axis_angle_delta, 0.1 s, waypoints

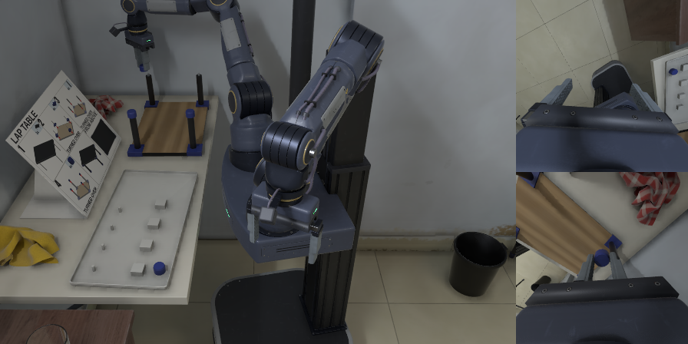R 376 -603 202, 0 1 -100, 56 -83 -1, 29. L 124 447 268, 0 0 -100, 78 -62 0, 110. Base. Camera 303 1082 918, -16 -79 -59, -98 20 0

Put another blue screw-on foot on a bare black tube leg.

right position: -0.3 -4.0 -1.4; rotation: -0.06 -0.04 1.00 8.5; gripper: 0.0
left position: 0.0 0.0 0.0; rotation: 0.05 0.57 -0.82 0.3
base: 0.1 0.0 0.0
